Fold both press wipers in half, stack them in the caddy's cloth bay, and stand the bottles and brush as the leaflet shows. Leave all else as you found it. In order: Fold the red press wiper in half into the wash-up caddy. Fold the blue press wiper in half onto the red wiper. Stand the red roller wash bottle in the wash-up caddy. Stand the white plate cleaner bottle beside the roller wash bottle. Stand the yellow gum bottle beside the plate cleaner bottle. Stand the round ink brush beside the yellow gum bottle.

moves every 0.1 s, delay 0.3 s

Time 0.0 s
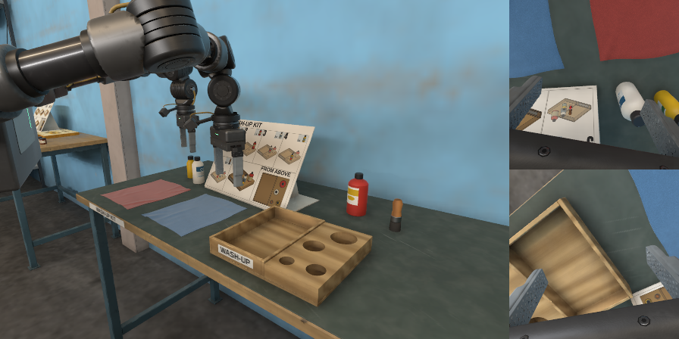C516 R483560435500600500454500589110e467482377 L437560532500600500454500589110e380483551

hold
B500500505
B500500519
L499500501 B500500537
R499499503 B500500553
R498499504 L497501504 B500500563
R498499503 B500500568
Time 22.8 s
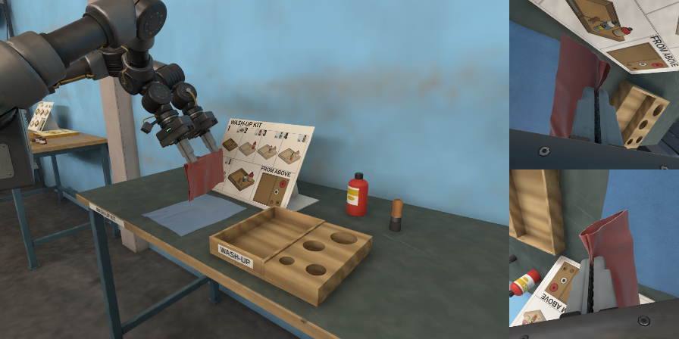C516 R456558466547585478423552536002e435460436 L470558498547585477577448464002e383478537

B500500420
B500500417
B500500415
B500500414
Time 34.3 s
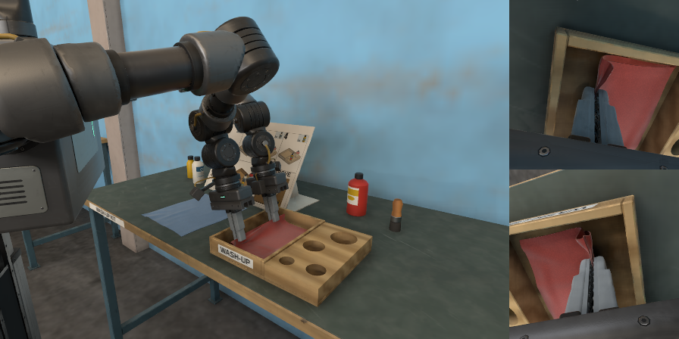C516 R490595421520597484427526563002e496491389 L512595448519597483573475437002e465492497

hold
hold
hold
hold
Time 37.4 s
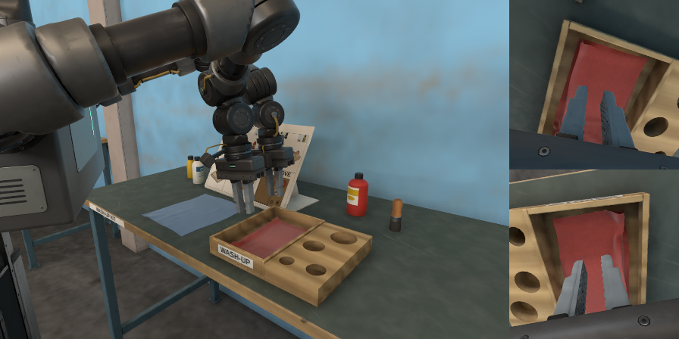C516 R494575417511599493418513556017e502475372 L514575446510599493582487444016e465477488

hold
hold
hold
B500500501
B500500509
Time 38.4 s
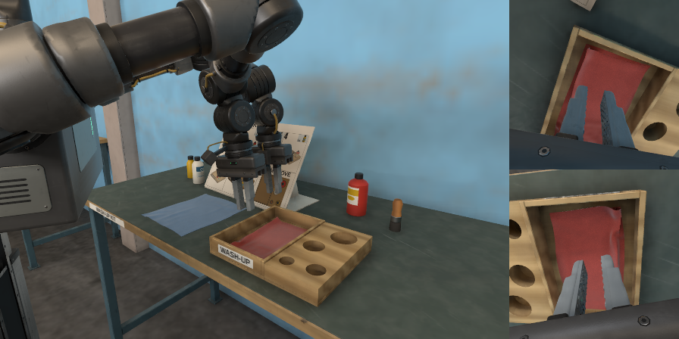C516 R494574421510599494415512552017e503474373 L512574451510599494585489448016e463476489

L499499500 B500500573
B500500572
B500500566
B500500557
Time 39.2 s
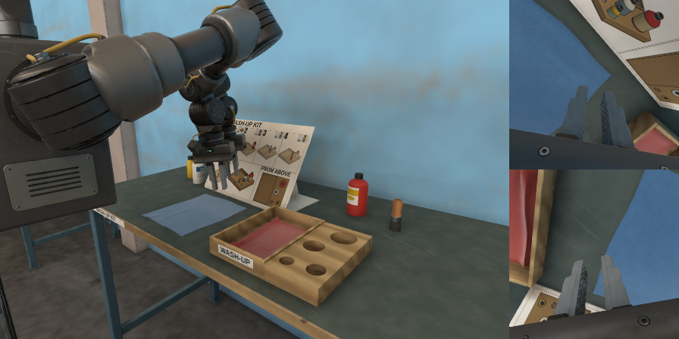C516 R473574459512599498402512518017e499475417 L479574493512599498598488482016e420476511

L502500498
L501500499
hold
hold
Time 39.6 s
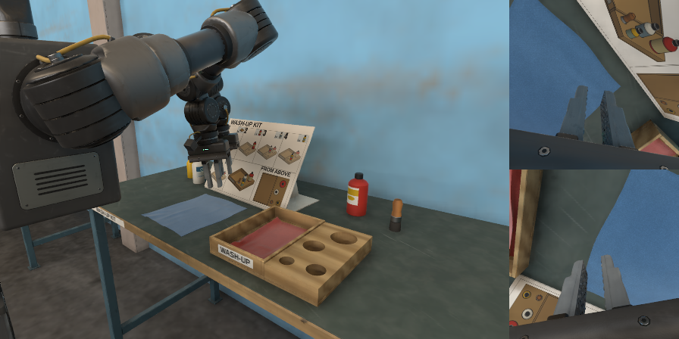C516 R471574462512599498402512514017e497475423 L475574497512599498598488486016e414476512

hold
hold
hold
R499501500500497500500 L497500500500498500500
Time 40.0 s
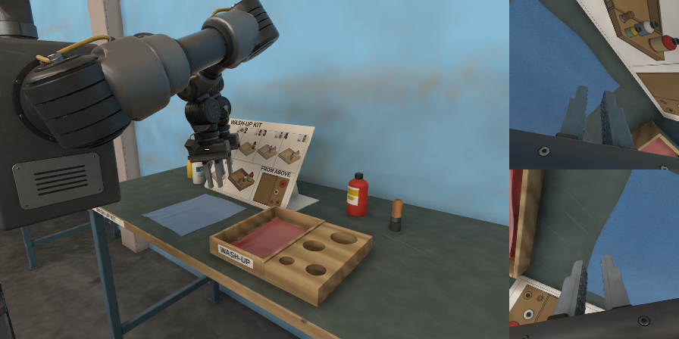C516 R471574462512599498402512514017e498475423 L475574496512599498598488486016e414476512

R498503500500494501507 L493500501500495500508
R498504500500491501500 L488501501500492501500
R498505500500490502500 L484503501500489501500
R498505500500487502500 L480506501500486502500
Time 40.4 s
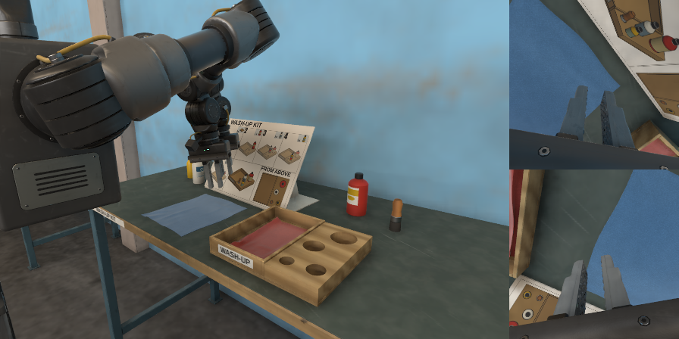C516 R471574461512599499401512512017e498475423 L475574496512599499599488488016e414476512

R497507501500484502508 L477507500500484502508
R496507502500482502500 L476507499500483502500
R495507503500483502500 L475507499500483502500
R495507503500483502500 L475507498500482503500
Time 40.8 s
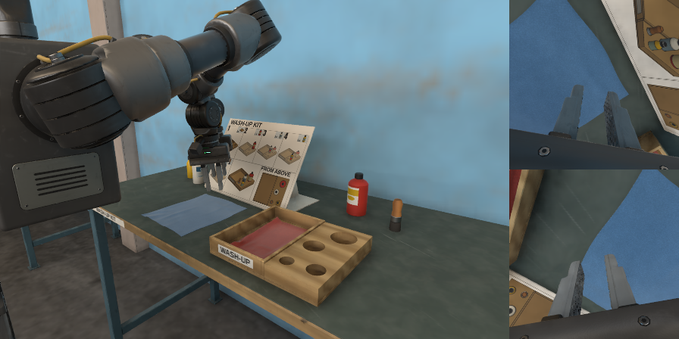C516 R470576461510600500401510496031e499476423 L468576497510600500599490504031e411477515

R495507504499483502500 L476507498499482503500
R496507504499482502500e497502503 L476507497499482503500
R496507504499482502511e497501503 L476507498499483502511e490502507
R495507505500483502500e497502503 L475507497499483502500
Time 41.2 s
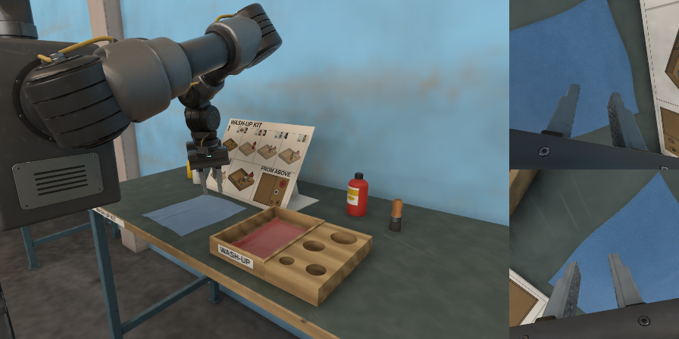C516 R468579463507600502404507473032e499478423 L459579496507600502596493528032e407479519

R495507505499483502500 L475506496499483502500
R495507506499483502500 L477506496499483502500
R494507507499483502500 L478507496499483502500
R494506507499485502500 L480507496498485502500
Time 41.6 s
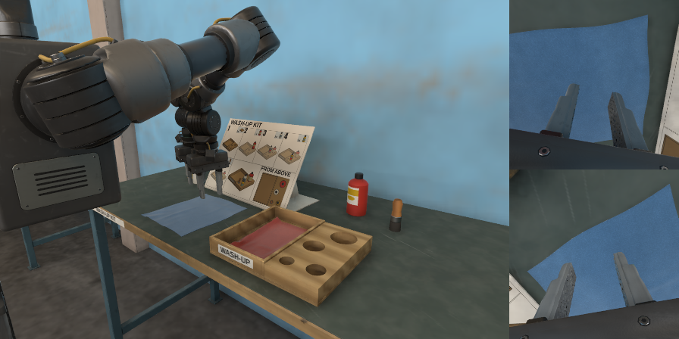C516 R466582465503600502413504450043e498479424 L449582495503600502587496550041e403480522

R495505506499487501500 L484506495498488502500
R496503504499491501500 L488503496499491501500
R497502503500493501500 L491502497500493501500
R499501501 L495501498
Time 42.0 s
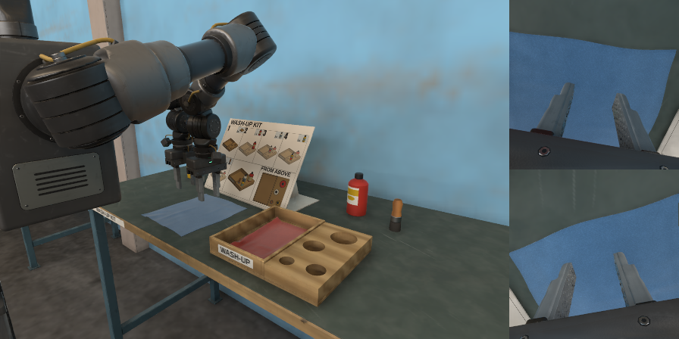C516 R464585467500600501426501432043e496481426 L441584494501600501574499568043e400482525

R500501500500499500500
hold
hold
hold
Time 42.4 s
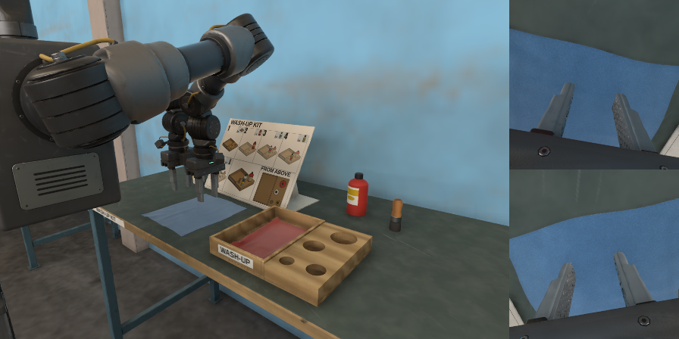C516 R463586468500600500432500426043e495482428 L438585493500600500568500573043e398484526

R500503501 L500504500
R500508501 L501509500
R501515501 L501515500
R502519500 L502519501
R502522500 L502522500
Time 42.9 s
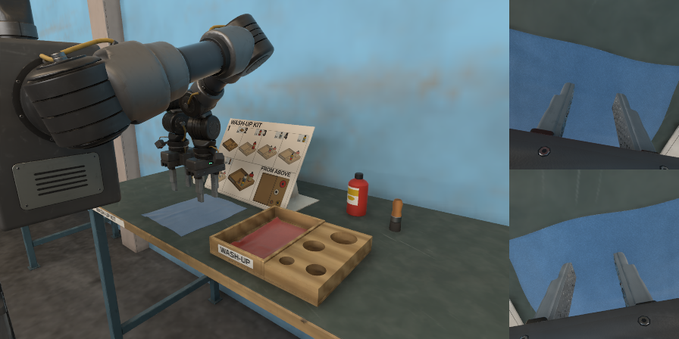C516 R463586468500600500432500427043e495482428 L438585493500600500568500573043e398484526

R502522500e498514505 L502523500
R501518500 L502518499
R501514500 L501514499
R500511500 L500511499e503506499
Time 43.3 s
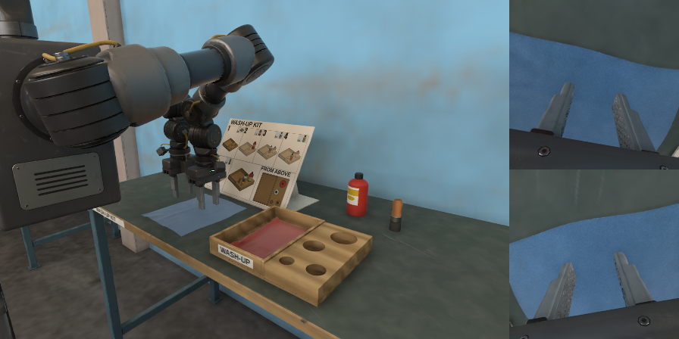C516 R464594469500600500432500427043e495489430 L438594493499600500568500573043e401492527

R500509500 L500509500
R500506500 L500506500
R500505500 L500505500
R500504500 L500504500
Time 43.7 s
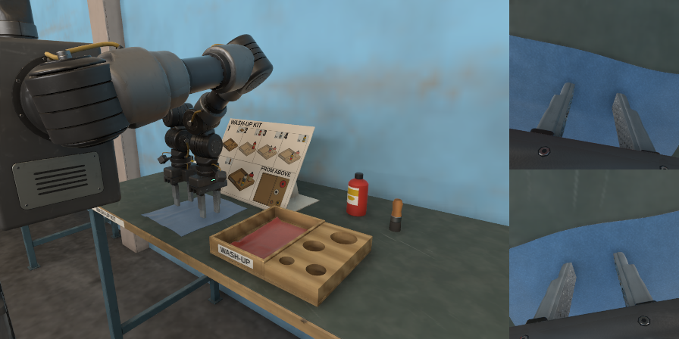C516 R464599469500600500432500427043e495492431 L439599493499600500568500573043e402495526

R500503500 L500503500
hold
hold
R500502500500500500492 L500501500500500500492
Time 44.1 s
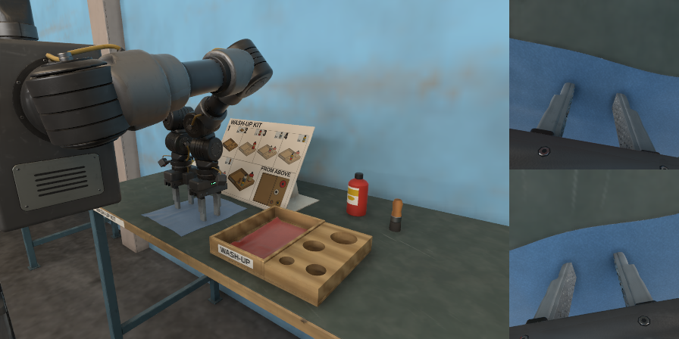C516 R464601469500600500432500427043e495493431 L439601493500600500568500573043e403496526

hold
hold
hold
hold
hold
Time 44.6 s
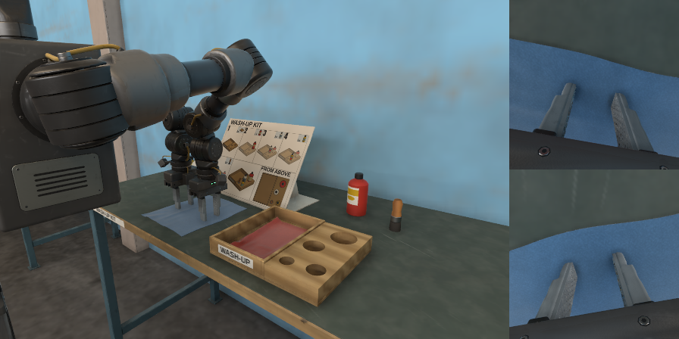C516 R464601469500600500432500427036e495494431 L439601493500600501568500573036e403496526

R500502500500500500494 L500501501500499500495
hold
hold
hold
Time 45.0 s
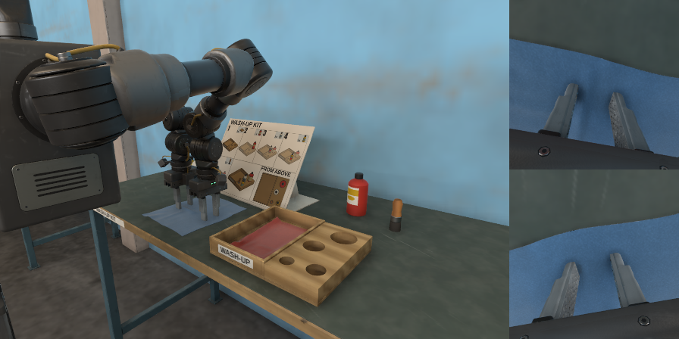C516 R464601469500600500432500427030e495494431 L439601493500600501568500573031e403496526

R501502500500500500494 L500501500500500500493
hold
hold
hold
R500502500500500500493 L500501501500500500494
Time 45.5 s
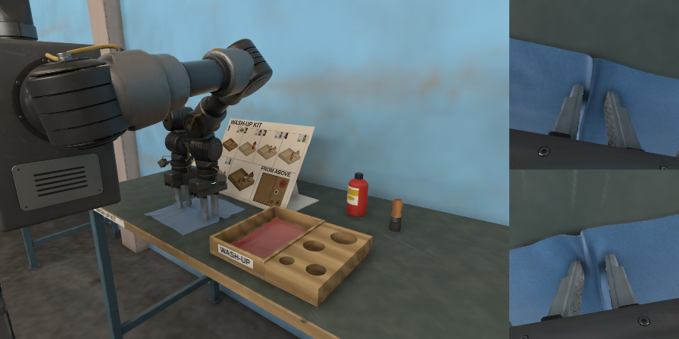C516 R464601469500600500432500427025e495494431 L439601493500600500568500574024e403496526

hold
hold
hold
R500502500500500500494 L500501500500500500494
hold
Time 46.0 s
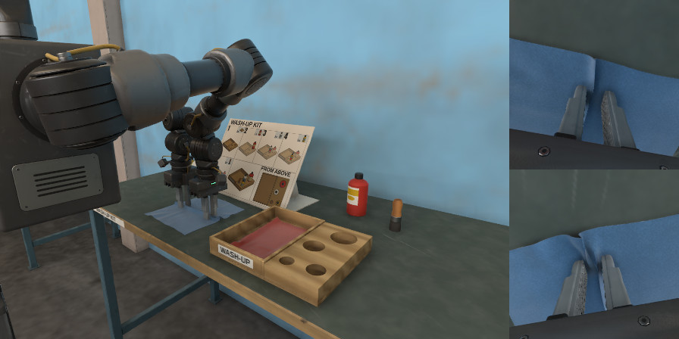C516 R464601469500600500432500427018e495494431 L439601493500600500568500574018e402496526

hold
hold
R501502500500500500496 L500501500500501500496
hold
hold
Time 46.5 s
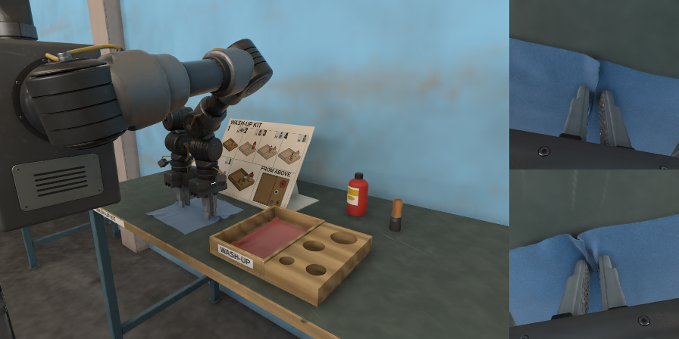C516 R464601469500600500432500427012e495494431 L439601493500600500568500574012e402496526

hold
R501502500500500500495 L500501500500499501495
hold
L499501500499500500500
hold
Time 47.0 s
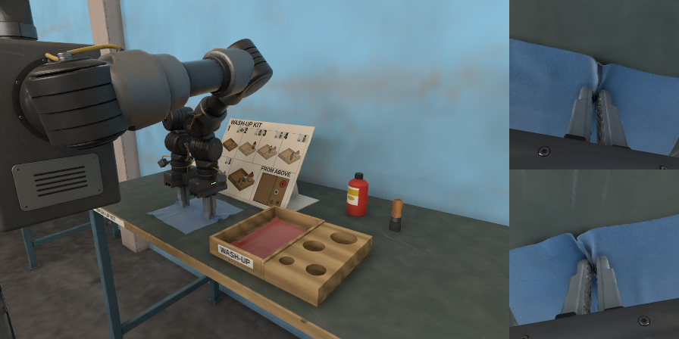C516 R464601469500600500432500427008e495494431 L439601493500600501568499573007e402496526

hold
hold
R501499500 L500498500
R501496500 L500494500
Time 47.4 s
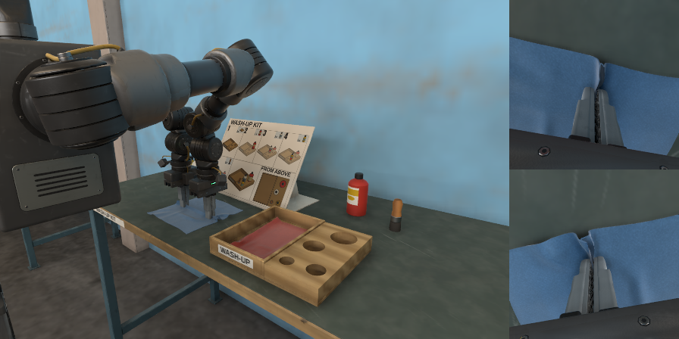C516 R464601469500600501432500427002e495494431 L439601493500600500568500573002e402496527

R501491499 L500489500
R501486499 L500484500
R501481499 L500480500
R501478500 L500477500
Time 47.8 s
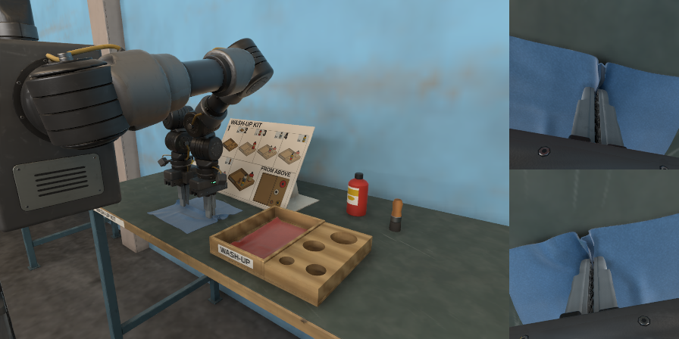C516 R464601469500600501432500427002e495493431 L439600493500600499568500573002e402496527

R500476500 L499477500
R500476500e497479496 L499476500e497479497
R499476499 L499476500
R500476499 L499476500
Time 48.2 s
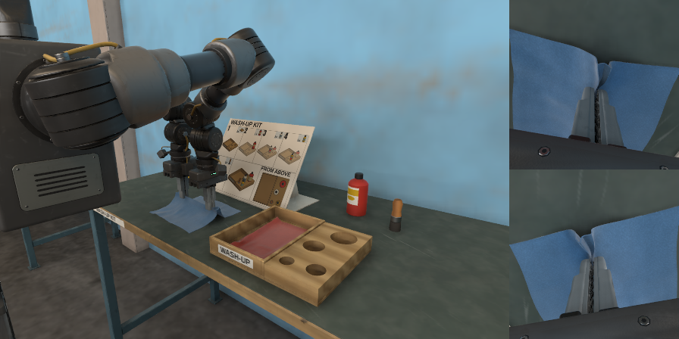C516 R464593469500600501432500427002e496488429 L439592493500600500568500573002e400490527

R500476499 L499477501
R501477500 L499477501
R500476500 L499476502
R498476500499501500500 L498475502500501501500
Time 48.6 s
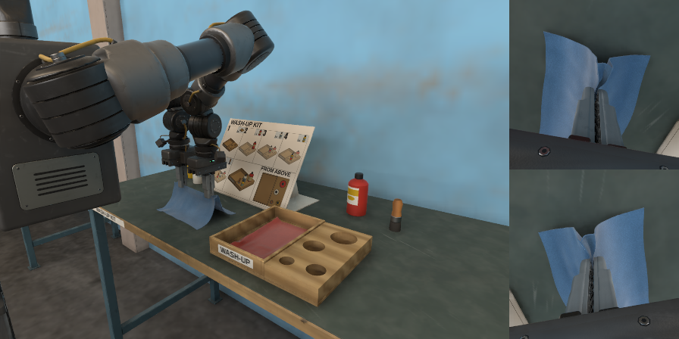C516 R464583469500600501432500427002e495480427 L439583493500600500568500573002e398483526

R497476500499502500500 L498475503500502501500
R496477501498503500500 L497477504500503501500
R492477502498504501500 L496478506499504502500e490482497
R489478503498506502500 L494479508498506503500
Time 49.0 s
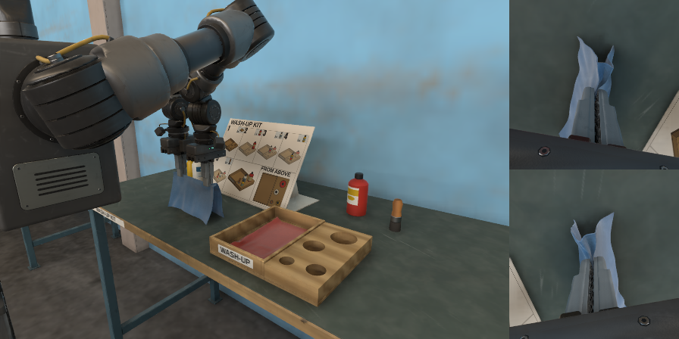C516 R464573469499600500431500427002e495472424 L438572493500600499569501572002e394474525

R484481504497509504500 L492481512497509504500
R479486505495512505500 L490486515496512505500
R477490505494513507500e490501507 L489490517495514507500
R478493506494513508500 L489494517494513508500
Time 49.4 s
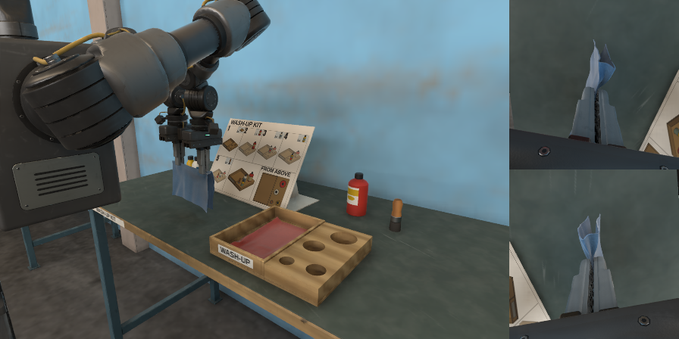C516 R460565470497600498427497432002e493469424 L437564496497600498573504568002e390469525

R479495505494513509500 L490495515494513509500
R478496505494514509500 L491496514495513509500
R477497505494514509500 L492496514496513509500
R476497506495513509500 L492497514497513510500
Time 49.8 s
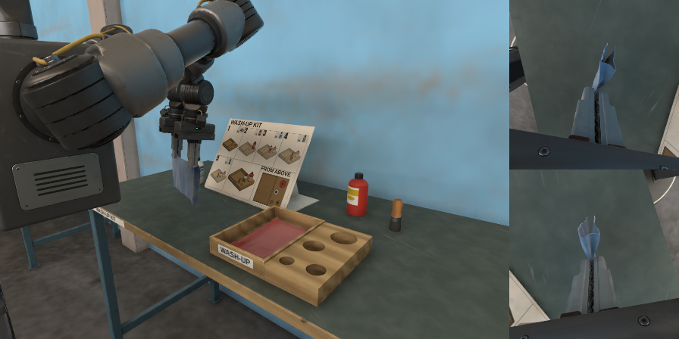C516 R450561473485599492416483448002e490470426 L432560503486598490584517551002e387467525

R476498507496513510500 L492497513497514510500
R477498507496513510500 L492497512497514510500
R477498507497513510500 L492497512497513510500
R476498507497514510500 L492497512498513510500e524494483
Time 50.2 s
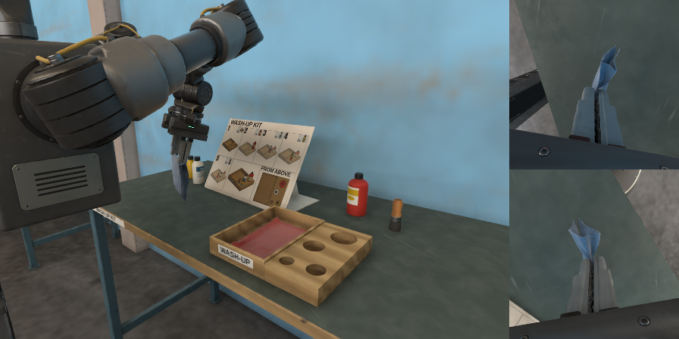C516 R442559475473596489411471464002e490474428 L429559507473596489588529537002e390466523

R477499507498514510500 L492498512498513510500e526491478
R478499507498513510500 L493498511499513510500e527491475
R479499506499511510500 L493498510499512509500e524496478
R482499505499510509500 L495498508500510508500e519499483
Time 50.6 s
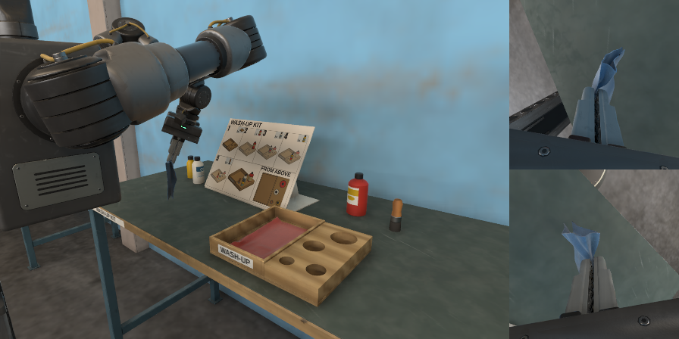C516 R432559478458590492411457484002e493483430 L426558513457590492588544517002e401463515

R486500504500507506500 L496499507500508506500
R490500503500505504500 L496499505500506504500
R494500501
L499500501501501501500
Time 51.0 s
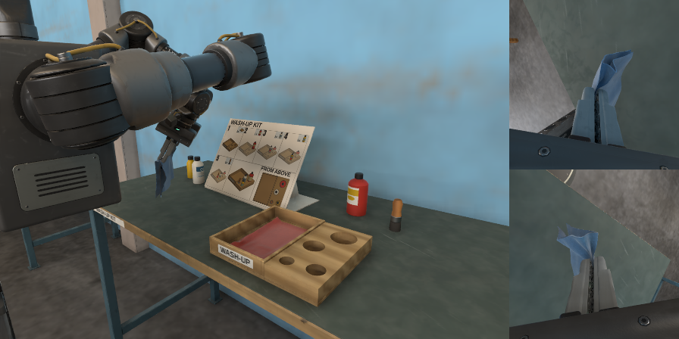C516 R426558481448585497415447495002e496489429 L424557516448585497585553505002e407462510

R499500499500500501500
hold
hold
hold
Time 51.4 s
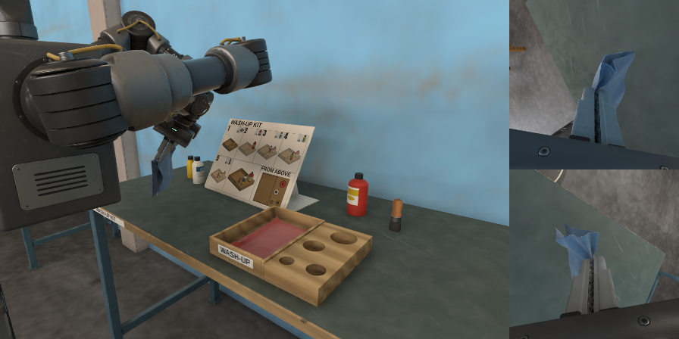C516 R424558481445584499416445498002e497491429 L423557517445583499583555502002e410462507

hold
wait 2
B500500496
B500500487
B500500474
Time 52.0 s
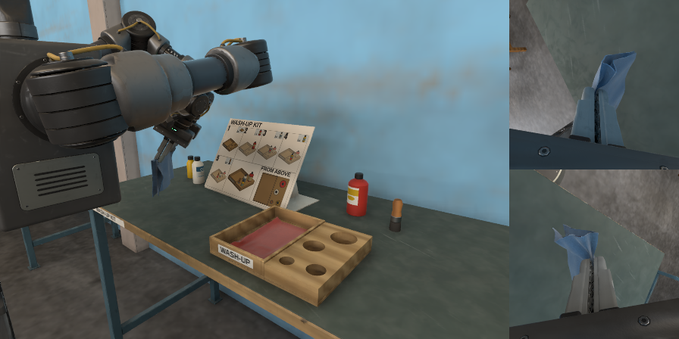C516 R424558482445583499417445498002e497492429 L423557517445583499583555502002e410462507

B500500461
R502500498500500500500 B500500450
R502500498 L502499499 B500500440
R502500498 L502500499 B500500433
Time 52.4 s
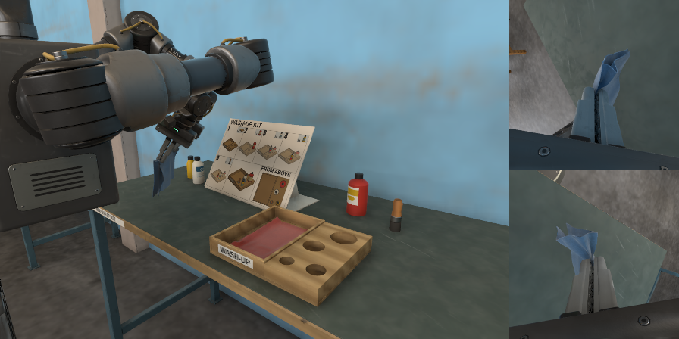C516 R428558480445583502417445502002e499492422 L429558515445583501583555498002e418462505

B500500427
L501500499 B500500423
B500500420
B500500419
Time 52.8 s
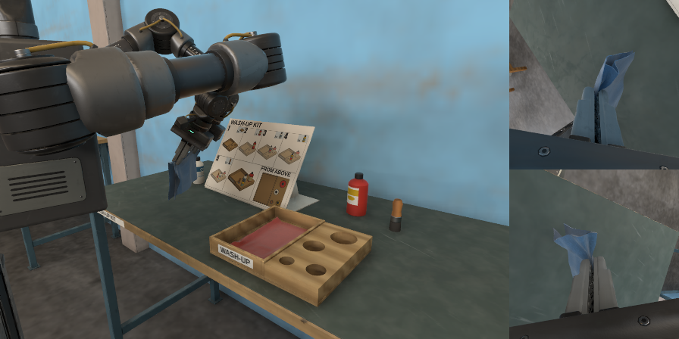C516 R444558470446583512418445517002e504491399 L452557505446583511582555483002e440463497

B500500423
B500500426
B500500432
B500500440
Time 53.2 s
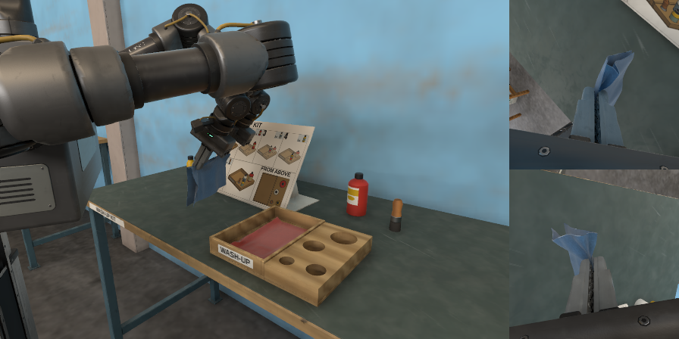C516 R460558457450583522424445533002e504491378 L474557489449583522576555467002e459463485

B500500451
L499500502 B500500461
B500500472
R498500501 B500500484
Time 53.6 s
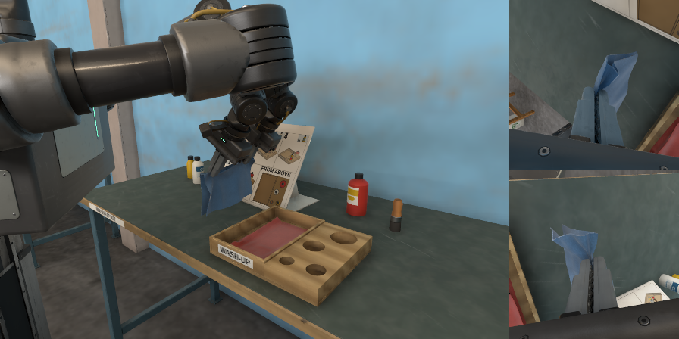C516 R472558440455583532432445548002e500492355 L493557469455583532568555452002e477463469

R498500501 L499500502
hold
L500500502
hold
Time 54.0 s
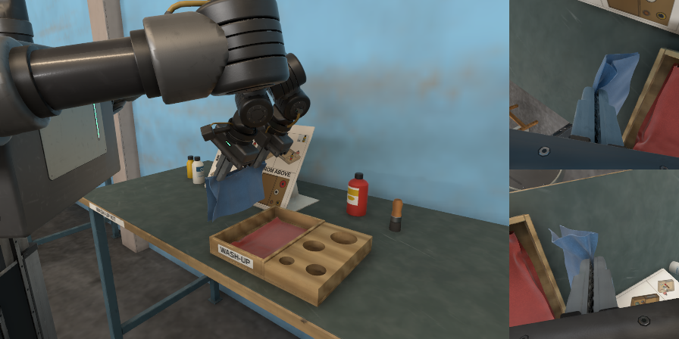C516 R477558432458583536436445554002e497492345 L499557459458583536564555446002e484463461

hold
hold
R500500500500500500500 L500500500
hold
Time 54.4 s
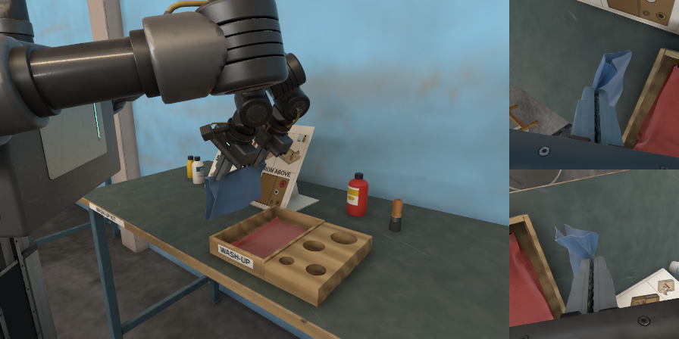C516 R476558433458583536436445554002e497492345 L499558459458583536564555446002e483462461

hold
hold
hold
hold
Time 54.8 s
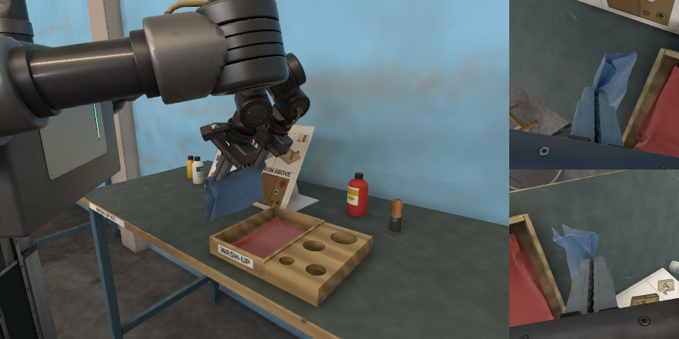C516 R476558433458583536436445554002e497492345 L499558459458583536564555446002e483463461

hold
hold
hold
hold
